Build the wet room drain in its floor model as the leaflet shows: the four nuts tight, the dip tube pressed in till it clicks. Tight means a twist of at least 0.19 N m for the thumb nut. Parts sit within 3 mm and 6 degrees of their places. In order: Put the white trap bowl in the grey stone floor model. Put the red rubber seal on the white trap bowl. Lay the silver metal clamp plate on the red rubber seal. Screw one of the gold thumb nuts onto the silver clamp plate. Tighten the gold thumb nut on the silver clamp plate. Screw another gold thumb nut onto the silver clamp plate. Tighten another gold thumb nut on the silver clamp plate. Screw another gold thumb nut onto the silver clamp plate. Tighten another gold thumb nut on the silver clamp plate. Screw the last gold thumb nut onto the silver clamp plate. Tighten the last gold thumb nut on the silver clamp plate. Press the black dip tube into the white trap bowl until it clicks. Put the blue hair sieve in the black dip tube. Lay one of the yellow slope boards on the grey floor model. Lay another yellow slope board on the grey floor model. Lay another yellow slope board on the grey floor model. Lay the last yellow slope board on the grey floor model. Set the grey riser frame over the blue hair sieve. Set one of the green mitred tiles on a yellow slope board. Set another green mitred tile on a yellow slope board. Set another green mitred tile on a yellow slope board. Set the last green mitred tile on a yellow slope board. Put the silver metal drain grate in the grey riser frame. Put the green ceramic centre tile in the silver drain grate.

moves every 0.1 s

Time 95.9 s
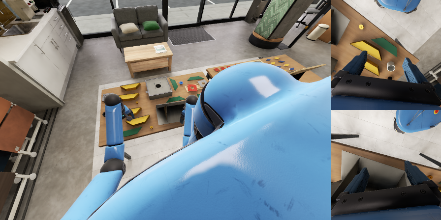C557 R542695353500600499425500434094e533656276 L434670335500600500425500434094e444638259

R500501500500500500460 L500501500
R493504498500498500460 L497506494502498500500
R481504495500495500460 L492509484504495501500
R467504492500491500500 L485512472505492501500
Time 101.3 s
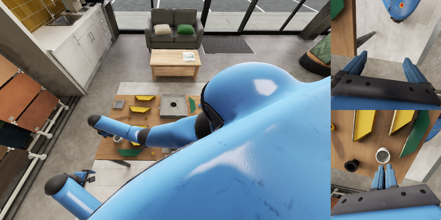C557 R403697320500600500546500411008e478635292 L389697247500600500499500400094e453656201

B514477516
B508487509
hold
hold
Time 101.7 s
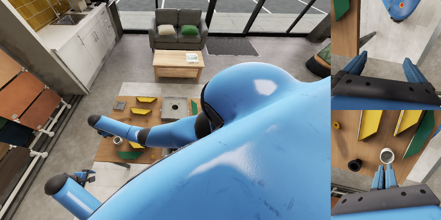C557 R403697320500600500546500411008e478635294 L389697247500600500499500400094e454656203

hold
hold
hold
hold
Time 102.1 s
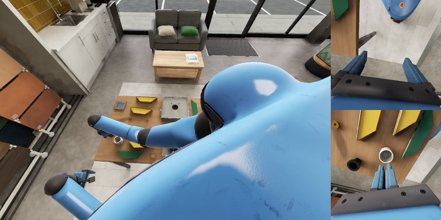C557 R403697321500600500546500411008e479636295 L389697247500600500499500400094e454656204

hold
hold
hold
R500501499 L500501499
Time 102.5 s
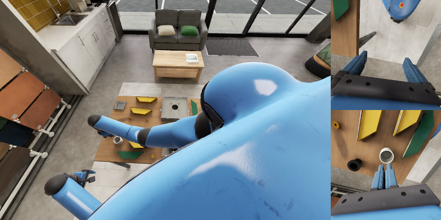C557 R403697321500600500546500411008e479636295 L389697247500600500499500400094e454656204

R500505500e500504500 L500505500e500504500
R500514501e500511500 L500514501e500511500
R500522501e500518500 L501522500e500518500
R500527500e500521500 L500527500e501521500
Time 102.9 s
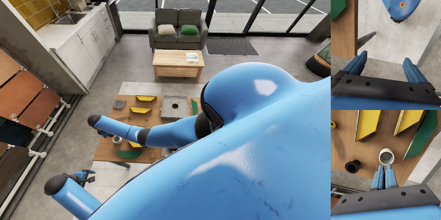C557 R403697321500600500546500411008e478634295 L389697247500600500499500400094e454654204

R500529500e500521500 L500529500e501521500
R500527499e500520500 L500527500e500520500
R500524499e500520500 L500525499e500520500
R500521500e500520500 L500521500e500520500
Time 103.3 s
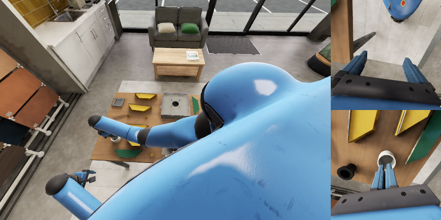C557 R403698321500600500546500411008e479634295 L389699247500600500499500400094e454655204

R500515500e500519500 L501515500e499519501
hold
hold
hold
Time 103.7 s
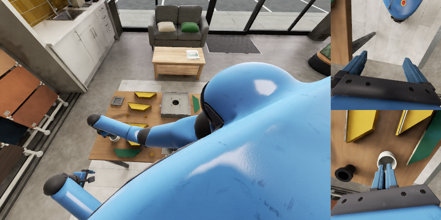C557 R403696321500600500546500411008e479636295 L389696247500600500499500400094e454656204

R501505500
hold
R501505500
R501508499
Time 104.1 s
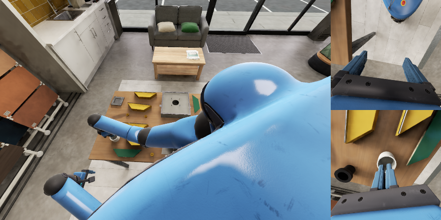C557 R403697321500600500546500411008e479636295 L389697247500600500499500400094e454656204

R501509499
R501507499500499500500 L500504500
hold
R500504500
hold
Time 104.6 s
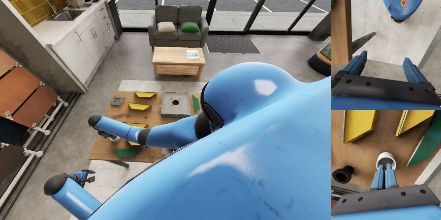C557 R403698320500600500546500411008e479636295 L389697247500600500499500400094e454656204

R500508500
R500517500
R499523499
R499522499
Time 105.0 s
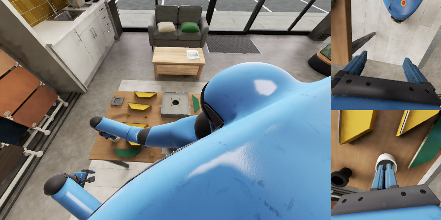C557 R403703320500600500546500411008e478635295 L389697247500600500499500400094e454656204

R499517499500500500521
hold
R500505500
R501504500
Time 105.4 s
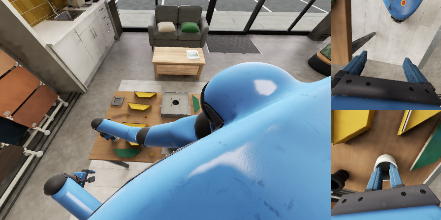C557 R403707320500600500546500411024e477634295 L389697247500600500499500400094e454656204

hold
hold
hold
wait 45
R500501500
